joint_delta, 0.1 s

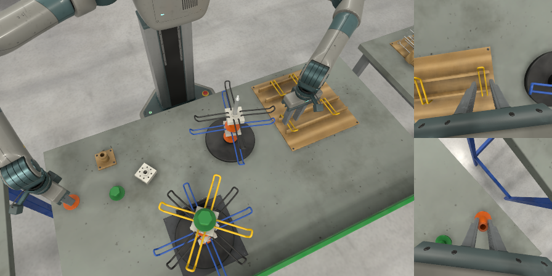R joints 95 70 -119 83 -85 65 -117, 558 -602 32, 0 0 -100, -78 -62 0, 24. L joints 84 47 -100 103 -98 77 57, 592 274 52, 0 0 -100, 0 -100 0, 38. Torso joints 723. Base. Camera 975 -267 944, -43 20 -88, 40 92 1

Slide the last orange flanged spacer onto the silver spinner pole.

R510505503508498509505490 B500500500
